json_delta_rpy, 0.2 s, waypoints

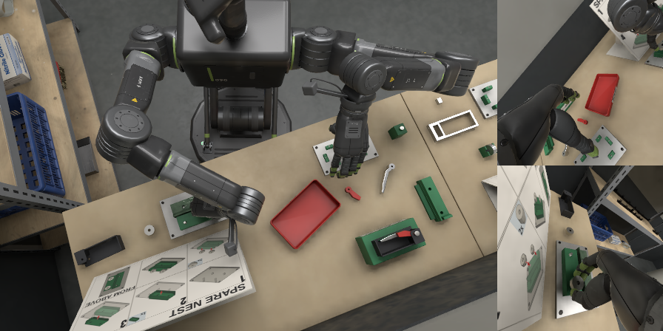R 483 -66 55, 0 0 -100, -16 -99 0, 22, tips 15 27 124, 24 65 125, 6 64 125, -9 40 59, -21 39 54. L 340 254 204, 0 0 -100, -100 -2 0, 96, tips 15 12 123, 21 -106 124, 4 -106 125, -13 -107 122, -28 -104 102. Base. Camera 574 45 1009, -23 0 -97, -1 100 0

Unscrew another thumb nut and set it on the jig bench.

{"right": {"position": {"x": 0.1, "y": 0.4, "z": 0.9}, "rotation": {"roll": -0.1, "pitch": 0.1, "yaw": 3.2}, "grip": 0.06, "thumb": {"thumb_x": 1.0, "thumb_y": 14.8, "thumb_z": -3.8}, "index": {"index_x": -1.6, "index_y": -9.5, "index_z": -2.9}, "middle": {"middle_x": -0.6, "middle_y": -7.5, "middle_z": -3.0}, "ring": {"ring_x": -0.1, "ring_y": 0.6, "ring_z": -1.3}, "little": {"little_x": 0.1, "little_y": 0.5, "little_z": -1.7}}, "left": {"position": {"x": 0.1, "y": 0.2, "z": -0.1}}, "base": {"forward": -0.1, "left": 0.1, "turn_left": 0.0}}
